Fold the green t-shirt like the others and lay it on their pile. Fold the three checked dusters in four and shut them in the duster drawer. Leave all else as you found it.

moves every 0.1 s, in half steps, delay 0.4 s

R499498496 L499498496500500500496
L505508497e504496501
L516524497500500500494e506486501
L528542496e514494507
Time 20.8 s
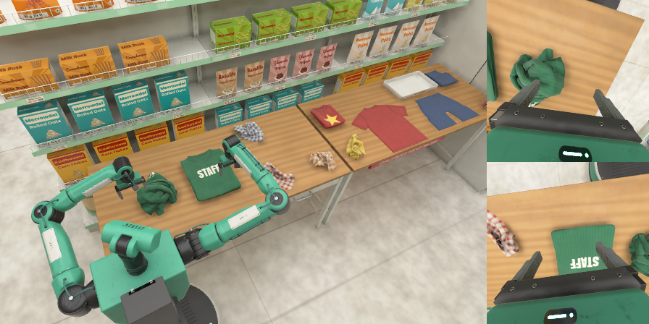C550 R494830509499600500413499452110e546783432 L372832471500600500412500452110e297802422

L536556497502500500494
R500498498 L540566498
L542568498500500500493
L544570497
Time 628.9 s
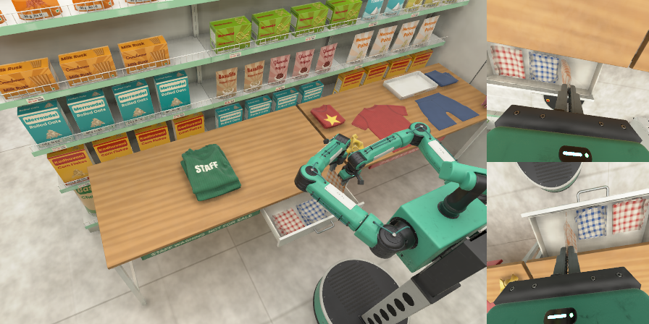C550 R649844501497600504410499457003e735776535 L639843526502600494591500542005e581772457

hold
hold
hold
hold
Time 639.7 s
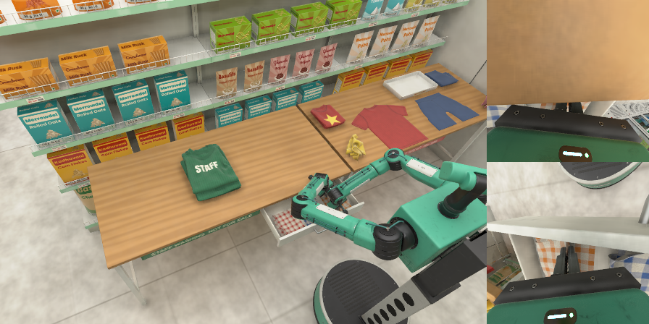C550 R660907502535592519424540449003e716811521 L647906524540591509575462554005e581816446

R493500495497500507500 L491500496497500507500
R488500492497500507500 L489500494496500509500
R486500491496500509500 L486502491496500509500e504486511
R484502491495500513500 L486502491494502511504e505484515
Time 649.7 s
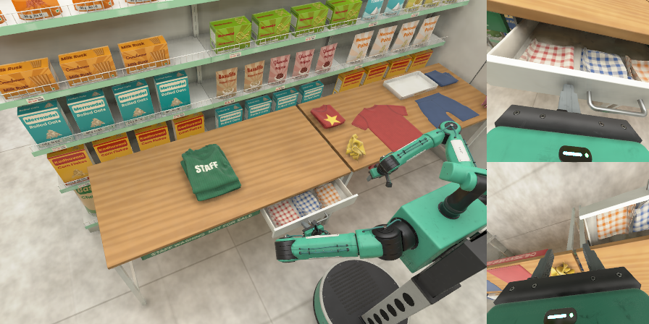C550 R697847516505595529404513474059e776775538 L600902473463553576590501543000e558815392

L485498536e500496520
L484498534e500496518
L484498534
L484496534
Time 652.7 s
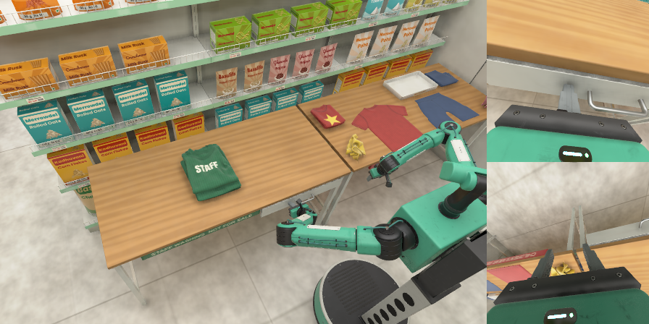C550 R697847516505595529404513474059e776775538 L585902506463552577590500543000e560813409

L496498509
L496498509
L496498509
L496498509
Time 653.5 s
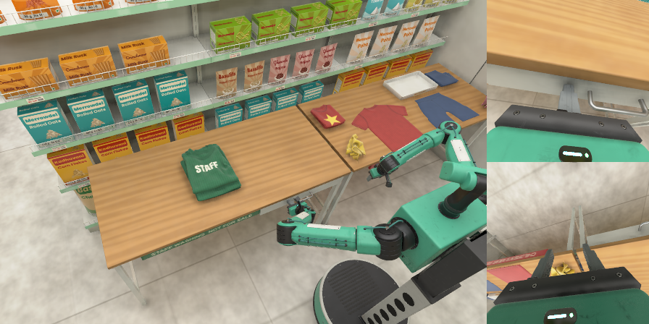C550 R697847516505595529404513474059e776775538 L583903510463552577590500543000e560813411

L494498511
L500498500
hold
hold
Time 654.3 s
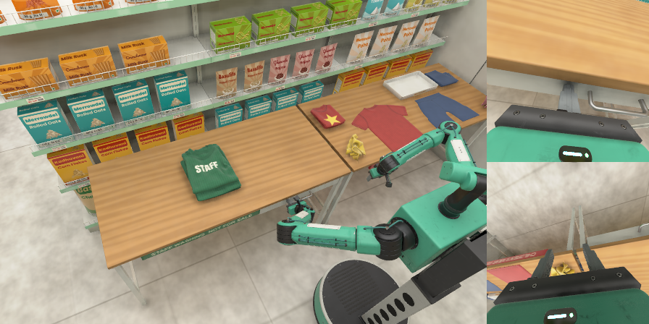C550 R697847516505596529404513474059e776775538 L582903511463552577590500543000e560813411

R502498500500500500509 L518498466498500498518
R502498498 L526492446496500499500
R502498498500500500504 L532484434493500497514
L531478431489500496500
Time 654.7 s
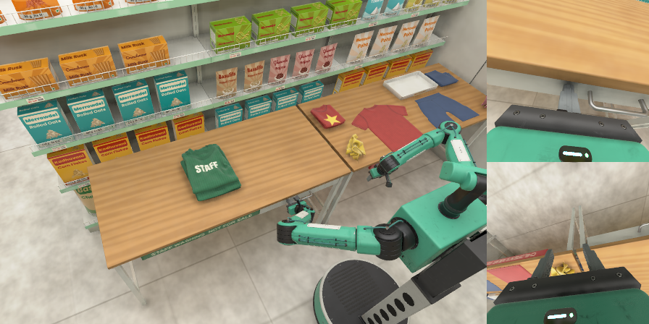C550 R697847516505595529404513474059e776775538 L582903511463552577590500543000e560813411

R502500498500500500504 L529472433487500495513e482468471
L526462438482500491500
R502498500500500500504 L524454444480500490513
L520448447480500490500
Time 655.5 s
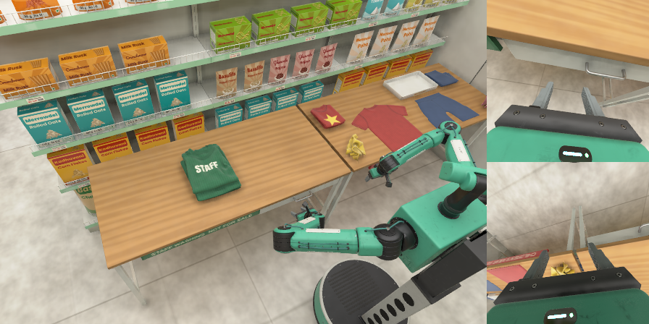C550 R697847516505596529404513474080e776775538 L593892486468568566590500543058e554804398

R502498498500500500504 L506430470475500489509
R502498498 L507428474475500489500e495444483
R502498500500500500504 L507428476475500489507e497450486
L507432482480500490500e498456488
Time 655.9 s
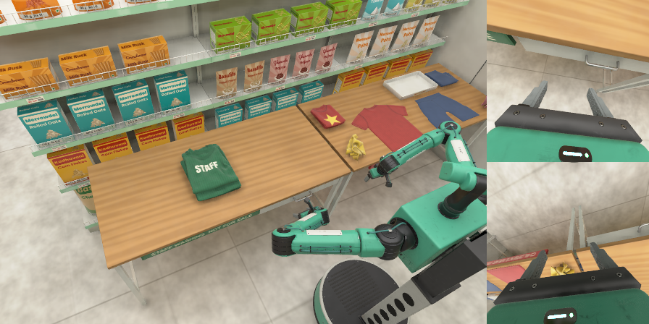C550 R697847516505596529404513474088e777775538 L595881478473578556590501543081e551793390

R502498500500500500504 L504440487482500491503
R502500498 L500454492487500495500
L501466496491500496500
L502482498
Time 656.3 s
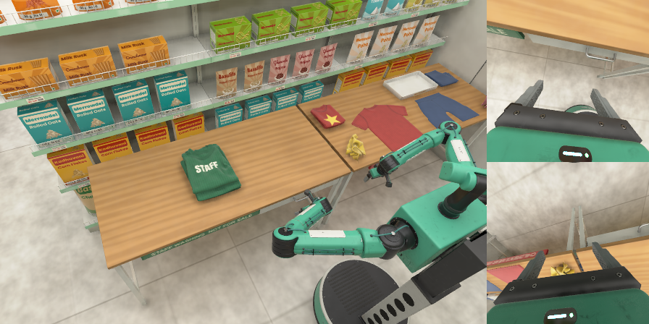C550 R697847516505596529404513474096e777775538 L596864471481590539590501543097e550781385

hold
hold
hold
hold
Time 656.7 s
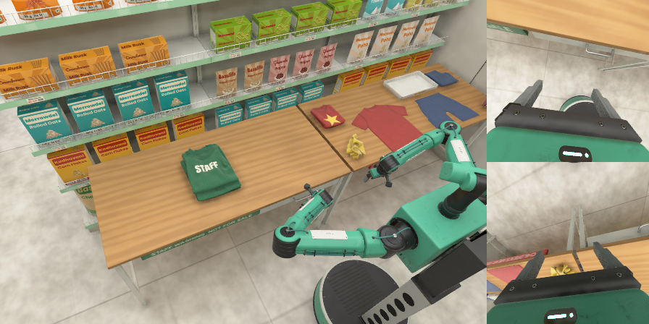C550 R697847516505596529404513474100e777775538 L596856470485594532590500543100e550776383

hold
hold
hold
hold
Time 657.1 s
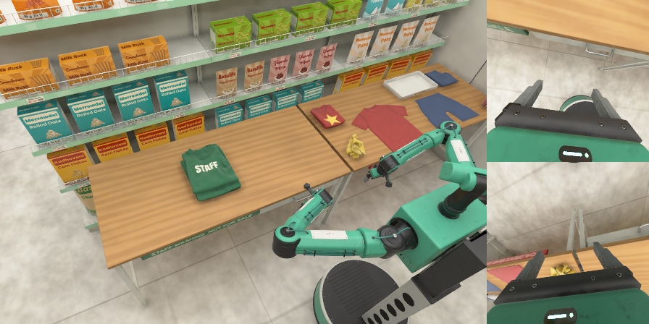C550 R697847516505596529404513474100e777775538 L596856470485594531590500543100e550775382

hold
hold
hold
hold
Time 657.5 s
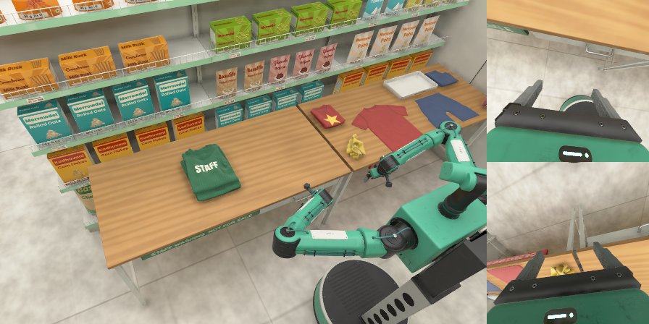C550 R697847516505596529404513474100e777775538 L596856470485594531590500543100e550776382

done
